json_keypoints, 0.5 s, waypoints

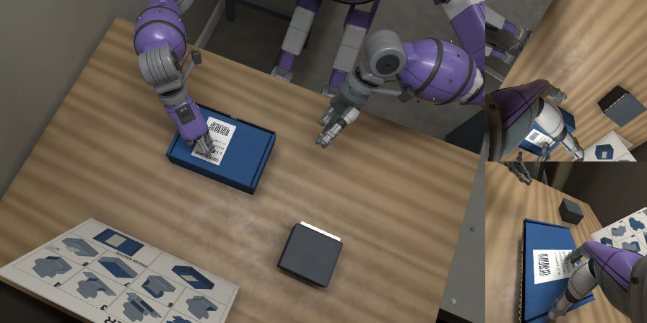R 570 -190 898, -8 -8 -99, 61 78 -11, 96, tips 15 -12 123, 24 105 125, 6 106 125, -10 40 66. L 514 104 989, 89 -29 -36, 36 -3 93, 96, tips 15 12 123, 23 -104 125, 6 -106 126, -10 -40 66. Base. Camera 850 54 1792, -27 -12 -96, -38 92 -1
{"right": {"points": [579.2, -180.8, 1017.3, 534.1, -235.7, 904.6, 605.1, -144.9, 891.7], "thumb": [15.2, -12.0, 123.1], "index": [23.8, 105.1, 124.5], "middle": [6.4, 105.9, 125.1], "ring": [-9.9, 40.3, 66.0]}, "left": {"points": [406.9, 138.4, 1031.6, 534.7, 102.3, 1042.7, 492.4, 105.6, 934.8], "thumb": [14.8, 12.2, 123.0], "index": [23.3, -103.6, 125.0], "middle": [6.3, -106.3, 125.7], "ring": [-10.0, -40.4, 65.9]}, "base": [0.0, 0.0, 0.000]}

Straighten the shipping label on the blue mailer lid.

{"right": {"points": [567.0, -180.2, 1010.8, 520.2, -236.1, 899.3, 590.8, -145.9, 884.4], "index": [23.8, 105.8, 124.3], "middle": [5.8, 107.0, 125.4], "ring": [-9.9, 40.4, 65.9]}, "left": {"points": [407.6, 138.3, 1031.3, 535.4, 102.1, 1042.4, 493.1, 105.5, 934.5], "thumb": [14.8, 12.2, 122.6], "index": [23.4, -105.7, 124.8], "middle": [6.3, -106.5, 125.6], "ring": [-10.0, -40.4, 65.4]}, "base": [0.1, 0.0, 0.000]}
